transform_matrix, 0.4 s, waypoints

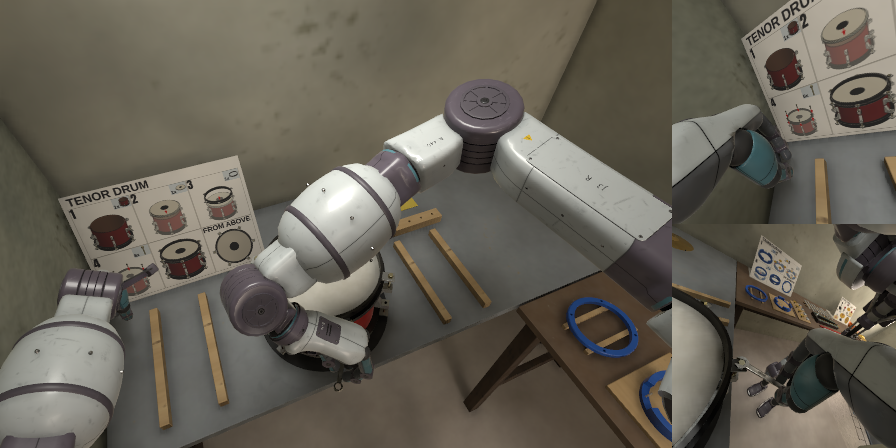R 501 25 194, -7 1 -100, -83 -56 6, 4, tips 22 45 153, 29 69 155, 6 70 154. L 973 262 99, 0 0 -100, -100 -8 0, 6, tips 21 -45 154, 30 -71 155, 6 -72 154. Base. Camera 323 218 877, 47 -47 -75, -71 -70 0
right matrix: 0.560 -0.825 -0.071 0.501 -0.827 -0.562 0.006 0.025 -0.045 0.056 -0.997 0.194; gripper: 0.004; thumb: 0.022 0.045 0.153; index: 0.029 0.069 0.155; middle: 0.006 0.070 0.154
left matrix: 0.083 -0.997 0.003 0.973 -0.997 -0.083 0.004 0.262 -0.004 -0.003 -1.000 0.099; gripper: 0.006; thumb: 0.021 -0.045 0.154; index: 0.030 -0.071 0.155; middle: 0.006 -0.072 0.154
base: 0.000 0.000 0.000

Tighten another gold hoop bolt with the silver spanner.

right matrix: 0.363 -0.928 -0.089 0.519 -0.931 -0.365 0.015 0.034 -0.046 0.078 -0.996 0.194; gripper: 0.000; thumb: 0.023 0.054 0.151; index: 0.030 0.062 0.152; middle: 0.006 0.067 0.153
left matrix: 0.083 -0.997 0.003 0.973 -0.997 -0.083 0.004 0.261 -0.004 -0.003 -1.000 0.099; gripper: 0.007; thumb: 0.021 -0.044 0.154
base: 0.001 0.000 0.000
